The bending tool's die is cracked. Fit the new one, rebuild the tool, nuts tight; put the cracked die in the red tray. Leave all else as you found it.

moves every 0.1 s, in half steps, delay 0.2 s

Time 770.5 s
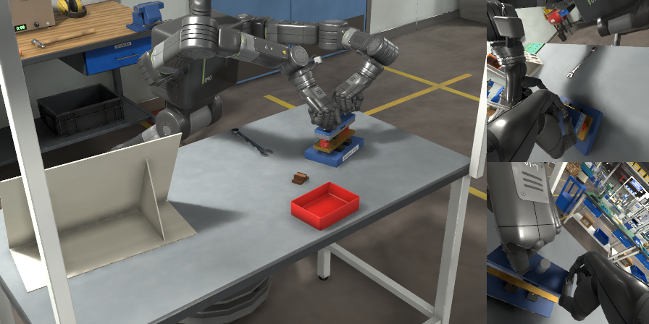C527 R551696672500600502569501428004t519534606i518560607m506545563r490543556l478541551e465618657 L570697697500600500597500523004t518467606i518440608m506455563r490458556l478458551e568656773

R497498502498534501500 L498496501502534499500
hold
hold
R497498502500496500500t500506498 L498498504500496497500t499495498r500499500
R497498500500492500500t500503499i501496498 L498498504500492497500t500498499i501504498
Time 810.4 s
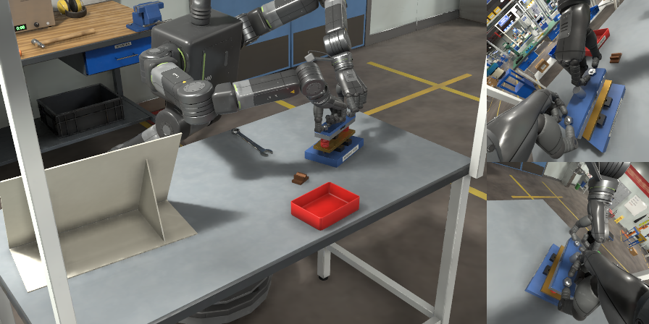C527 R552696672500600501564500577011t517529606i517566608m507544574r490540566l479539559e463658643 L571697698500600500465500594011t517472606i518434608m507456574r490460566l478461559e567624796

Ri501495500 Li500505500
Rt500501500 Lt500498500e507516500
R498502501500504500500t501502500i500499500 L497500502500504500500t500498500i500501499
R498502501500528500500t501503498i500495498m499500500r500500499 L498500501500528500500t501500499i501503498
R497502500498556501500t501509495i501490495m499500497r500500497l501500498 L497500500500556500500t501494496i502509495m499500498r500500498l501500498e528564517
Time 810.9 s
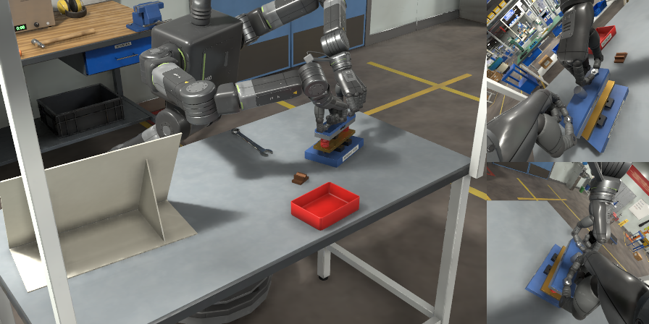C527 R553697672499600500560500580005t517532607i519560608m507544574r490540566l478539559e464659644 L571697698500600500460500592005t517467607i518439609m507456574r490460566l478461559e567624796

R497502500498576501500t502512493i502488493 L499498498500574500500t501490495i502514493m499500497r500500497e539608518
R496502498499584498500t502512494i502488494m500500497r500500497l501500497 L498500501500582500500t501489495i502513493m500500497r500500497l501499497e534618505
R494502499499586498500t501510496i502490496m500500497r500500497 L501500502500586500500i502511494m500500497r500500497
R493502500500588500500t501509496m500500497l501500498 L500502500500588500500t500491496i502510495m500500497r500500497l501500498
R494502502500590500500t501508497i502491496m500500497r500500497l500501498 L500502500500590500500m500500497r500500497l500500498
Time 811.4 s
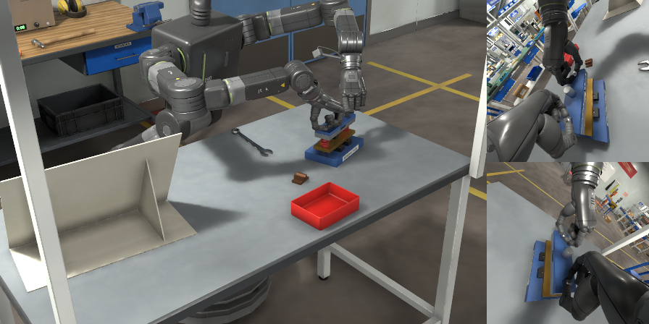C527 R552697672499600500592501538002t518533605i519559607m506544570r490540562l479539556e457655641 L571697698500600501512499599004t518467606i518441608m506456571r490460563l479460557e573642799

R497502502499592498500i501493496m500500497l500501498 L500504503500592500500i502509496m500500497r500500497l500500498
R500504503499594498500t502506498i499492496m500500497r500500497l500501498 L498508501500592500500t499491495r499500497l500499498e485526416
R500504503499594498500m500500497r500501497l500501498 L498508501501592502500t498498499i500502499m499501506r499499506l501501505e473514405
R498504501497594500500t503505498i498492496l500501498 L498508501503592500500t497495498i500505498m500501506r499499506l501501505e463508395
R499504498497596502500i499493496m500501498r499501499 L498508501502592499500t497492497i501508497m500500501r500499501l501500501e453498391
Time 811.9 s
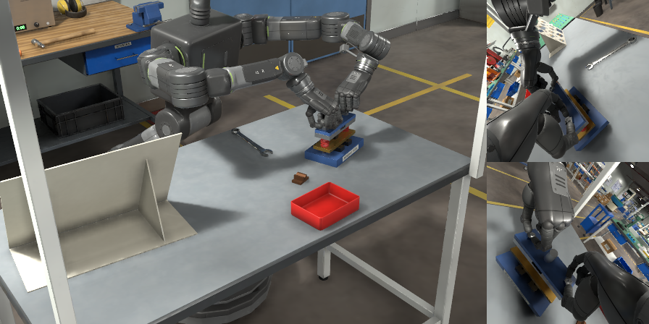C527 R551697672500600502593500464002t514534605i521559609m506544565r491540558l477540553e458647642 L570696697500600499578500562005t521468607i518440608m506456567r491461559l478460554e572654786

R499504498497578502500t505504498i499494496r499501499l501501499 L497506500500572500500t497490496i502511495m500500497r500500497e457494412
R499504498497546502500t505504499i499494497 L499504498500538500500t497490496i502512494r500500497
Rr499502499 Lm500500497r500500497l501499498
Ri499493497 Lm500500497l501499498
R499502496497506502500t505500501i498498499m500499511r500499510l502497508 Lm500500497r500500497l501499498
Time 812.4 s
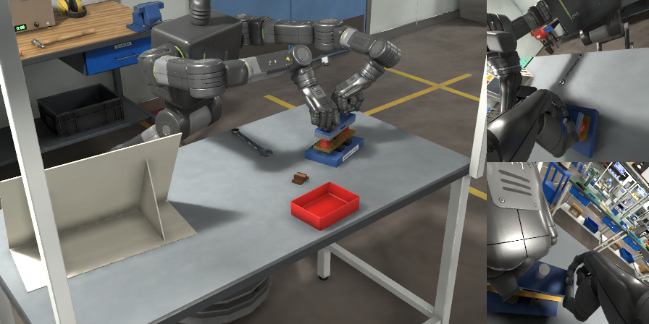C527 R551697673502600502561500420003t512534605i520560608m506545563r490541556l477542551e469644649 L570697698499600499599501511003t522466606i518439609m507458569r490460562l478460556e564653765

Rt505501500m500499508r500499507l502498506 L499502496
R498502494497502502500t505499501i498500499m500500506r500499506l501499505 L501502494500496497500t496495497i501507496m500500501r499500500l501500500
R498500494498498501500t505496501i498504499m500500504r500500503l501500502 L501500494500492497500t495502500i500499499m500500506r499500504l501501504
R497500492498494501500t504494502i499506499m500500503 L501500494502488499500t496506501i500494500m500499508r500500507l501502506
R497498492498484501500t502495501i499506500 L500500493502480499500t496507501i499494500l501501504
